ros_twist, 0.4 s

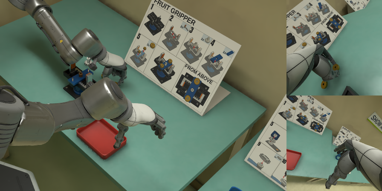R 472 -457 256, 0 0 -100, 100 0 0, 104, tips 9 -10 133, 25 112 135, 7 113 135, -11 113 131. L 607 -34 34, -1 1 -100, -99 17 1, 10, tips 16 -32 133, 16 -68 135, 7 -49 68, -11 -47 60. Base. Camera 92 -1075 1132, 38 60 -70, 89 -45 9

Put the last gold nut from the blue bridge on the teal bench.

right_twist: {linear: {x: -0.001, y: 0.001, z: 0.001}, angular: {x: 0.00, y: 0.00, z: 0.00}}
right_gripper: {position: 0.104}
right_thumb: {thumb_x: 0.000, thumb_y: 0.000, thumb_z: 0.000}
right_index: {index_x: 0.000, index_y: 0.000, index_z: 0.000}
right_middle: {middle_x: 0.000, middle_y: 0.000, middle_z: 0.000}
right_ring: {ring_x: 0.000, ring_y: 0.000, ring_z: 0.000}
left_twist: {linear: {x: 0.000, y: 0.001, z: -0.038}, angular: {x: 0.00, y: 0.00, z: 0.00}}
left_gripper: {position: 0.000}
left_thumb: {thumb_x: 0.000, thumb_y: 0.000, thumb_z: 0.000}
left_index: {index_x: 0.000, index_y: 0.000, index_z: 0.000}
left_middle: {middle_x: 0.000, middle_y: 0.000, middle_z: 0.000}
left_ring: {ring_x: 0.000, ring_y: 0.000, ring_z: 0.000}
cmd_vel: {linear: {x: 0.000, y: 0.000}, angular: {z: 0.000}}
